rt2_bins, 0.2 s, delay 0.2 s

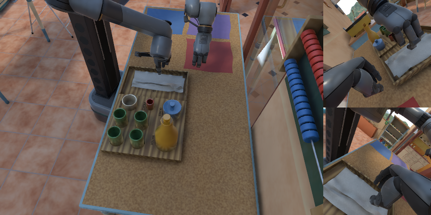R 440 -257 99, 0 -2 -100, -24 97 -2, 31, tips 16 23 124, 26 71 124, 6 70 125, -13 40 67. L 580 -154 99, -1 1 -100, -26 97 1, 9, tips 17 -32 124, 24 -58 125, 6 -59 125, -13 -40 67. Base. Camera 736 -952 836, -22 54 -81, 92 39 0

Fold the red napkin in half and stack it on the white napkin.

0 128 128 128 128 128 128 172 128 128 128 128 128 128 128 128 128 128 128 128 133 140 128 127 126 128 132 128 136 128 129 119 128 128 119 128 128 128 128 128 128 128
